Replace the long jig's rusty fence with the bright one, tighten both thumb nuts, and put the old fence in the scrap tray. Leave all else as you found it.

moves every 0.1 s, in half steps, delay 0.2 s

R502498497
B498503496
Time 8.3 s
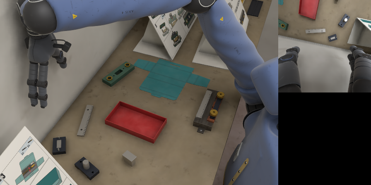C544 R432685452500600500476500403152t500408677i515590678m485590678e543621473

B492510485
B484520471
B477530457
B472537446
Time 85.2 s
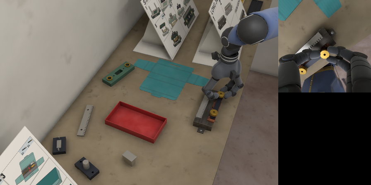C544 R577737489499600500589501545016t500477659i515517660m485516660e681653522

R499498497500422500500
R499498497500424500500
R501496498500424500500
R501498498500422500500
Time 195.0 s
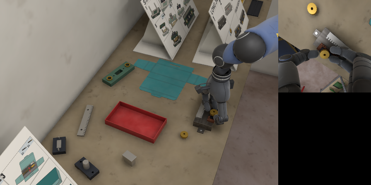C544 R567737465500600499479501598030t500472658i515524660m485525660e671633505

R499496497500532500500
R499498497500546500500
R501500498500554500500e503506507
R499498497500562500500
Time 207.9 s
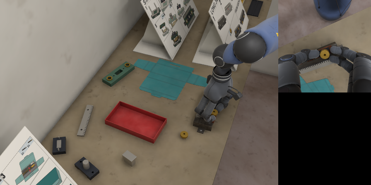C544 R567737465500600500424500435029t500474659i515525660m485525660e668638510

Rt500499500i500495500m500494500
Ri500495500m500494500
Ri500495499m500499499
Ri500494499
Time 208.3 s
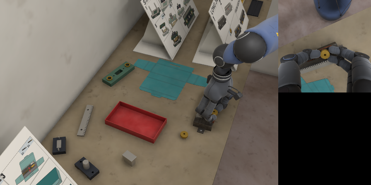C544 R567737465500600500424500435020t500477659i515520660m485519661e668638510

Rt500502499i500499499m500498499
Rt500507497i500497498m500494498
Rt500508497i500496498m500493498
Rt500508496i500495497m500493497
Ri500494497m500493497
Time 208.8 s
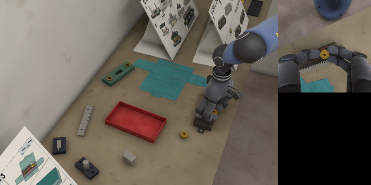C544 R567737465500600500424500435018t500476659i515516660m485517660e668638510

Rt500508496i500493497m500492497
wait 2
R500496496500486500500
R500496496500472500500e505498496
R499498497500462500500
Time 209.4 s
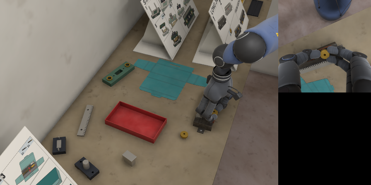C544 R567737465500600500425500433016t500478658i515516660m485516660e668638510

R500496496500456500500t500509496i500493497m500492497
R499496497500452500500t500511495i500492496m500491496e505498496
R501498498502448501500
R502498497502442501500
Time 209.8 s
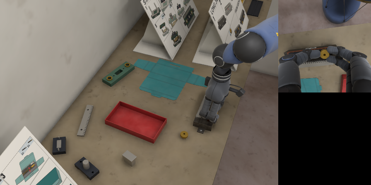C544 R567737465500600500449500414015t500477659i515515660m485516660e669638510

R500498496501438498500e502496497
R499496497501434498500
R500496496500430500500e507496497
R502498497500426500500
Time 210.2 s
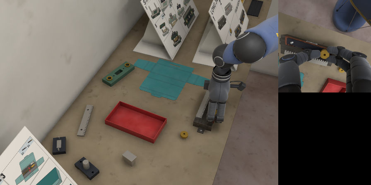C544 R567737465500600500492500400015t500478659i515515660m485515660e669637508

R501496498502424501500e507498497
R499496497502422501500
R500496496500420500500e508496495
R499496497500420500500
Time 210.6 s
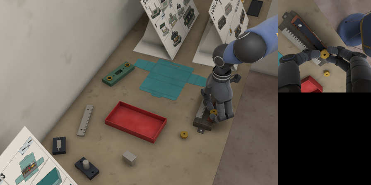C544 R567737465499600500547500412015t500478659i515515660m485515660e670635507

R499498497502420501500e506496494
R499498497500418500500
R500498496500418500500e506496494
R499498497500418500500
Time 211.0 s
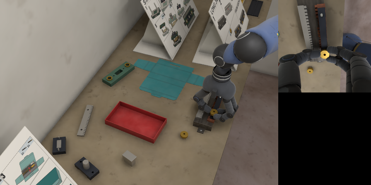C544 R567737465499600500590501456015t500478659i515515660m485515660e671634506

R502496497502418501500
R502498497502418501500
R500498496500420500500e494518520
R499498497500422500500
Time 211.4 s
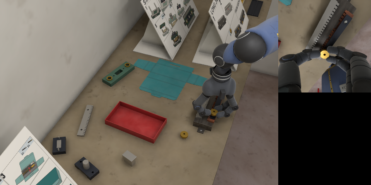C544 R567737466500600499598501518015t500478659i515515660m485515660e671633504

R501498498500424500500
R499498497502426501500
R501498498500430500500e505496496
R501496498500434500500
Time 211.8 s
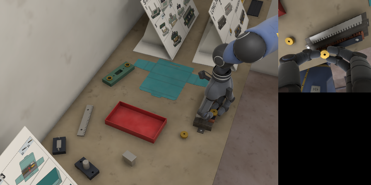C544 R567737466500600499571500570015t500478659i515516660m485515660e670635506

R501496498500436500500
R501496498500440500500e507498497
R501496498500446500500
R501496498500450500500
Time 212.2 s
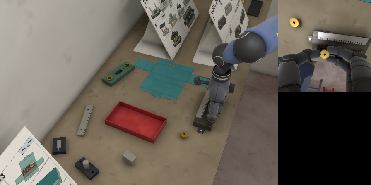C544 R567737466500600499528501596015t500478659i515516660m485515660e671634505

R501498498500456500500
R499498497502462501500e507496497
R499496497502468501500
R499496497500482500500
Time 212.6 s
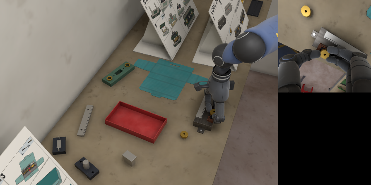C544 R567737465501600499491501600015t500478659i515516660m485515660e671633504

Rt500510495m500493496
Rt500509496i500493497m500493497
Rt500508496i500494497m500494497
Rt500506497i500495498m500496498
Rt500502499i500498499m500498499
Rt500499500i500501500m500501500
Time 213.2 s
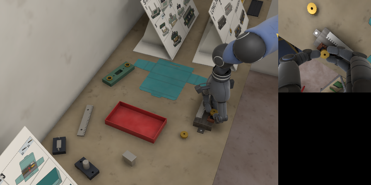C544 R567737465501600500480500598016t500477659i515516660m485516661e671632503

Rt500498500i500502500m500502500
Rt500497500i500503500m500503500
Rt500496500i500504500m500504500
Rt500495499i500508499m500508499
Rt500499500i500506500
Rt500501500m500504500
Ri500501500m500501500
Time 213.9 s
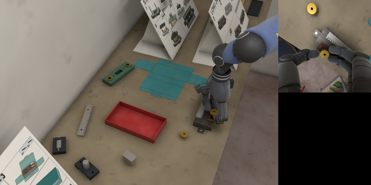C544 R567737465501600500480500598028t500472659i515523660m485522660e671632503

R501498498500502500500
R501498498500516500500t500501500
R502498497500534500500
R500498496500548500500e503506507
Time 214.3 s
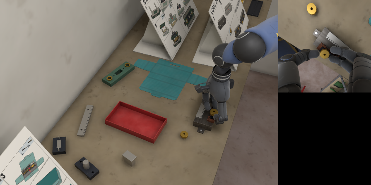C544 R567737466501600499482501598029t500473659i515525660m485525660e671632504

R499498497500556500500
R499498497500562500500
R499498497500570500500e500508507
R499498497500576500500
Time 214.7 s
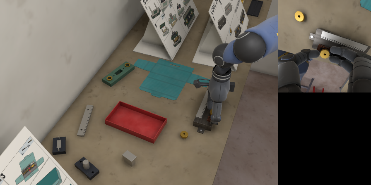C544 R567737465500600499521501598028t500474659i515525660m485525660e671633505

R499496497502582501500
R501498498501586498500e499506509
R501498498500590500500
R500498496500592500500e501508510
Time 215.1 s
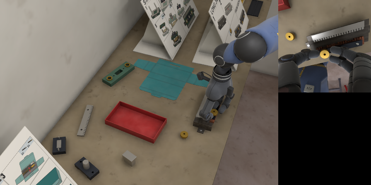C544 R567737466500600499573501569028t500474659i515525660m485525660e671635507

R502498497500592500500
R501498498500592500500e499510509
R501498498500590500500
R499498497500590500500e497508508
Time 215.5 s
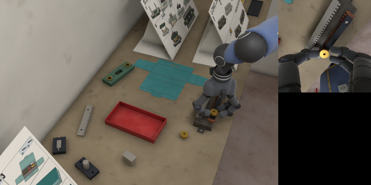C544 R567737465499600499600501504028t500474659i515525660m485525660e670636508

R499498497500590500500
R499498497501592498500e496508510
R501498498500592500500
R499498497500592500500e499508509
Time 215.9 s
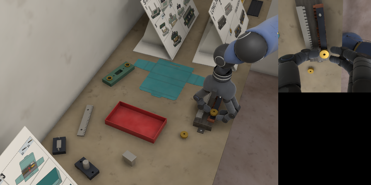C544 R567737465499600500579501439028t500474659i515525660m485525660e670638510

R499498497500592500500
R500498496500590500500e497508508
R501498498500588500500
R501498498500582500500e498508506
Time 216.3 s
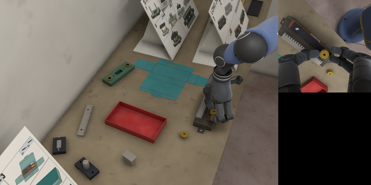C544 R567737465499600501520501402028t500474659i515525660m485525660e668639511

R499498497500576500500
R499498497500570500500e498506506
R499498497500564500500e506494494
R499498497500554500500e513480480
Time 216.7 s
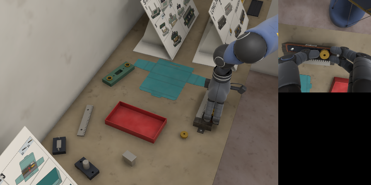C544 R567737465500600501459501409028t500474659i515525660m485525660e668640512

R499496497500546500500
R501496498500534500500
R501498498500516500500e506504502
hold
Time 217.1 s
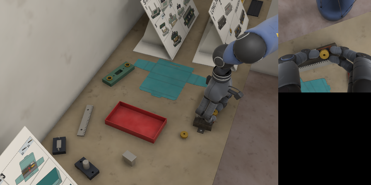C544 R567737465500600501427501432028t500474659i515525660m485525660e668637509

hold
hold
Rt500505500i500495500m500495500
hold
Rm500495500
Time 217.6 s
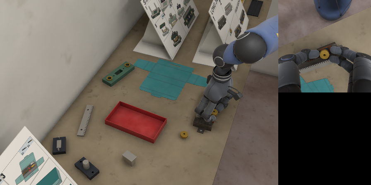C544 R567737465500600501424500434028t500474659i515525660m485525660e669637509

Rt500498499i500495500m500495500
R499498497i500495500m500495500
Ri500495500m500499500
Ri500495500m500501500
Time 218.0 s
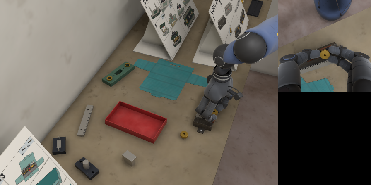C544 R567737465500600501425500434020t500477659i515519660m485520660e669637509

Rt500503500i500499500m500498499
Rt500506498i500497498m500495498
Rt500509497i500495497m500493497
Rm500493497
Rt500508497i500493497m500492497
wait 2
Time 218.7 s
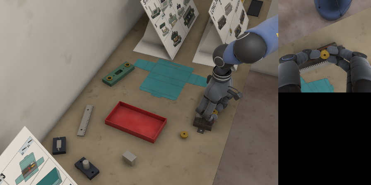C544 R567737465500600501425501434016t500477658i515515660m485517660e669637509

R499498497500486500500
R499498497500472500500
R501498498500464500500
R501498498500458500500e506498499
R499498497500452500500
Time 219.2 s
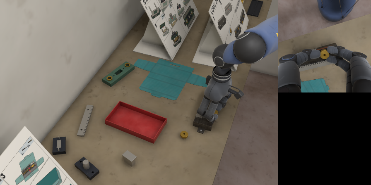C544 R567737465500600501435500424016t500477658i515515660m485516660e669637509

R499498497500446500500t500509496i500493497
R499498497500442500500t500510495i500492496m500492496e507498497
R502498497500438500500t500511495i500491496m500491496
R500498496502434501500
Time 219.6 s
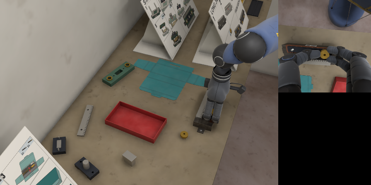C544 R567737465500600500468500405015t500477658i515515660m485516660e669637509

R499498497502432501500i500492496e507496497
R499498497500428500500
R500498496500424500500e505496496
R501498498500422500500
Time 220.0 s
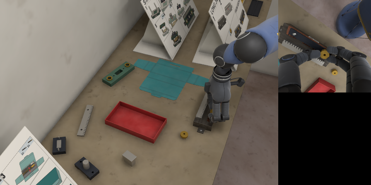C544 R567737465499600500519500402015t500478658i515515660m485516660e670635507

R500498496502420501500e506498494
R500498496502420501500
R500498496500420500500e506496494
R500498496500418500500
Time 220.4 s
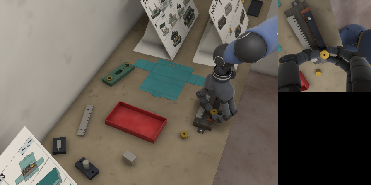C544 R567737465499600500572501430015t500477658i515515660m485516660e671634506

R502498497502416501500
R502498497502418501500e506496494
R500496496500418500500e497506508
R500496496500418500500e492522523
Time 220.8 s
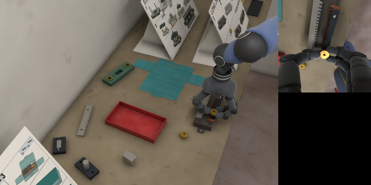C544 R567737466499600499599501486015t500477658i515515660m485516660e672633505

R501498498500420500500
R502498497502422501500
R502498497502424501500e505496496
R502498497500426500500
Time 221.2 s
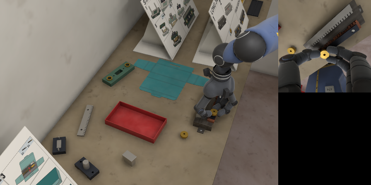C544 R567737466500600499588500547015t500477659i515515660m485515660e671635507

R502498497500430500500
R501498498500434500500e505498496
R502498497502436501500
R502498497502440501500
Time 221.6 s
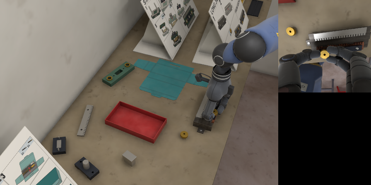C544 R567737466500600499550501587015t500478659i515515660m485515660e671634506

R501498498500446500500e504498498
R502498497500450500500
R500498496500456500500
R501498498500462500500
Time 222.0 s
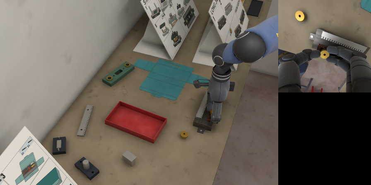C544 R567737466501600499508501600015t500478659i515515660m485515660e671633504

R501498498500468500500e501510510
R500498496500482500500
hold
hold
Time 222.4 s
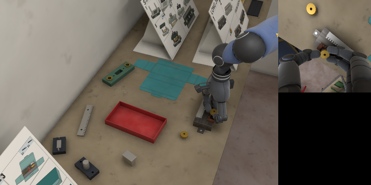C544 R567737465501600499480501598015t500478658i515515660m485516660e671633504

R501498498t500508495i500493497m500494497
Rt500503498i500498499m500498499
Rt500499500i500501500m500501500
Rt500498500i500502500m500502500
Rt500497500i500503500m500503500
Rt500496500i500504500m500504500
Rt500495500i500508500m500508500
Rt500498500m500506500
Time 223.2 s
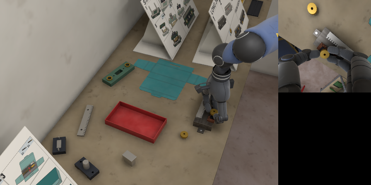C544 R567737465501600499480501598020t500475659i515518660m485518660e671633504

Rt500501500i500504500
Rm500501500
R499498497502502501500
R499498497502518501500
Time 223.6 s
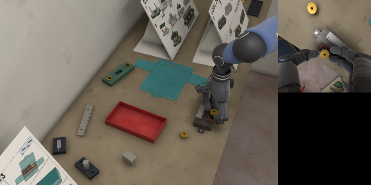C544 R567737465501600499480501598030t500472658i515525660m485525660e671633504

R500498496500534500500
R499498497500546500500
R500498500500556500500
R501498498500564500500e501508510
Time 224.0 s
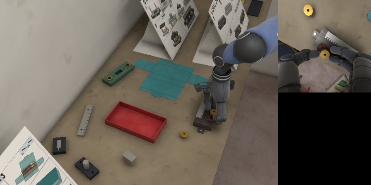C544 R567737465500600500493500600028t500474658i515525660m485525660e671634505

R499498497500570500500
R499498497500576500500e501508510
R501498498500580500500
R501496498500586500500e502508508
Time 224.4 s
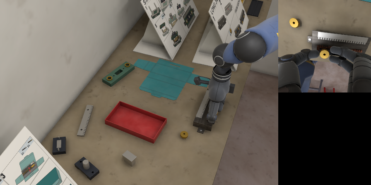C544 R567737466500600499540501591028t500474658i515525660m485525660e670635507

R499498497500590500500
R499498497500592500500e499510509
R501498498500592500500
R502496497500592500500
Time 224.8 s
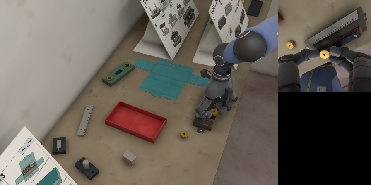C544 R567737466500600499588501547028t500474658i515525660m485525660e670637508

R501498498501592498500e497506508
R499498497501590498500
R499498494500590500500e497506508
R499498497500592500500
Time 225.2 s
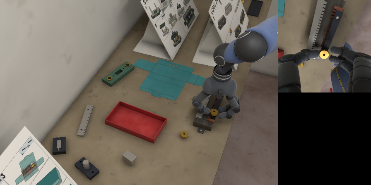C544 R567737466499600500598500478028t500474659i515525660m485525660e669638510

R501498498500592500500e499510509
R501500498500592500500
R501498498500592500500e497510508
R499498497500590500500
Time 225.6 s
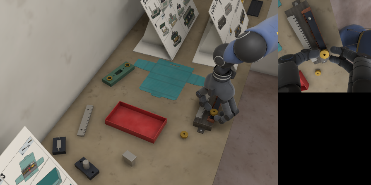C544 R567737465499600500560500420028t500474659i515525660m485525660e668639511

R498498496500586500500e507486485
R499498497500582500500e512478477
R500494496500576500500
R501498498500570500500e501506506
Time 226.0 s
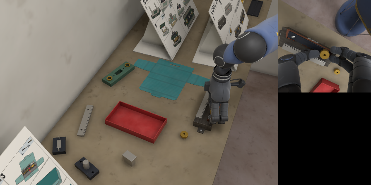C544 R567737466500600500495500400028t500474659i515525660m485525660e668639511

R500498500500564500500
R499496497500554500500
R499496497500546500500e501506506
R501498498500534500500
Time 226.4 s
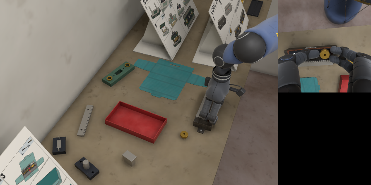C544 R567737465500600501443500418028t500474659i515525660m485525660e668638510

R501498498500516500500
R499498497
hold
hold
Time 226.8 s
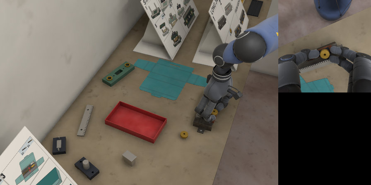C544 R567737465500600500424500435028t500474659i515525660m485525660e668639511

Rt500505500i500495500m500495500
hold
Ri500495500m500495500
Rt500498500i500495500m500495500
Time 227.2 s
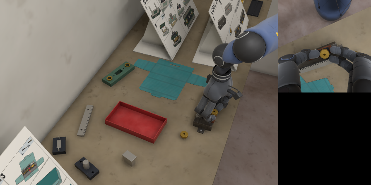C544 R567737465500600500424500434025t500476659i515523660m485523660e668638511

Ri500495500m500495500
Ri500495500m500495500
Ri500498500m500499500
Rt500505498i500498498m500497498
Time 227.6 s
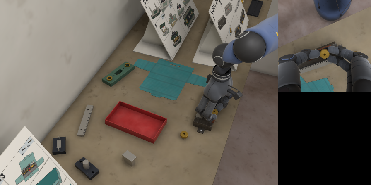C544 R567736465500600500425500434020t500475659i515517660m485517661e668638511

Rt500509496i500495496m500494496
Rt500512494i500492495m500491495
Rt500510495m500492496
Rt500511495i500491496m500491496
Rt500510496
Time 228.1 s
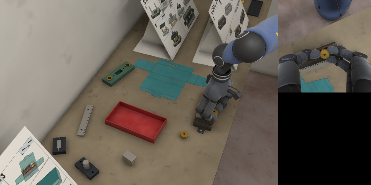C544 R567737465500600500425500434015t500478657i515516659m485515659e668639511

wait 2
R501498498500488500500
R501498498500476500500
R500498496500470500500e504498498
R500496496500466500500
R502496497502462501500
